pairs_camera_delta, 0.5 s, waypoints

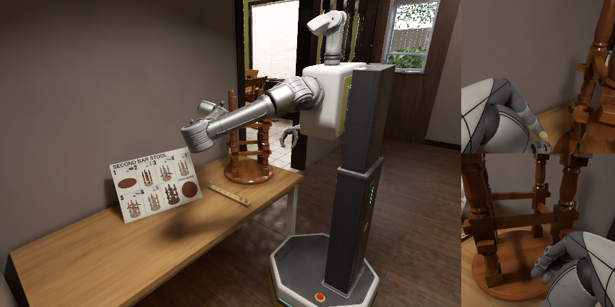R 358 -49 1679, -23 97 -6, -85 -17 50, 44, tips 14 21 134, 25 81 136, 6 81 135, -12 81 131. L -67 -127 1476, 49 61 62, 59 29 -75, 0, tips 17 -38 134, 17 -62 135, 7 -48 68, -11 -46 60. Base. Camera 1411, -4 -92 -39

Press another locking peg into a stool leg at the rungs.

R: position x=+0 y=+0 z=+0 grip=+1 thumb thumb_x=+0 thumb_y=+0 thumb_z=+0 index index_x=+0 index_y=+0 index_z=-1 middle middle_x=+1 middle_y=+0 middle_z=+0 | L: position x=+13 y=-53 z=+22 rotation rx=+1.3 ry=+18.2 rz=+7.5 grip=-1 thumb thumb_x=+3 thumb_y=-27 thumb_z=-11 index index_x=+5 index_y=+26 index_z=-12 middle middle_x=+0 middle_y=+1 middle_z=+0 ring ring_x=+0 ring_y=+1 ring_z=+0 | base forward=+0 left=+0 turn_left=+0.0
